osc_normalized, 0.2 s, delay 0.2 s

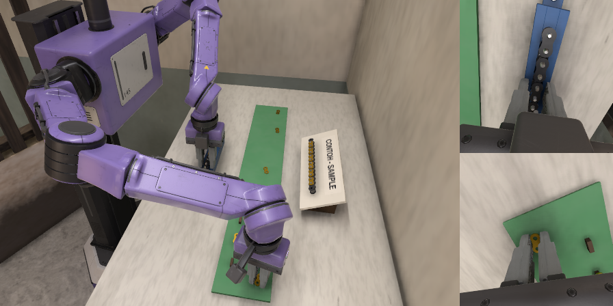R 607 -425 18, 0 0 -100, -99 12 0, 12. L 395 -137 49, 0 0 -100, -99 -11 0, 22. Base. Camera 656 -802 643, -22 75 -62, 96 28 0

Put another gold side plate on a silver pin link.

[-0.096, 0.111, 0.152, -0.001, 0.006, 0.022, 0.82, 0.102, 0.174, 0.042, 0.000, 0.000, 0.007, 0.53, 0.000, 0.000, 0.000]
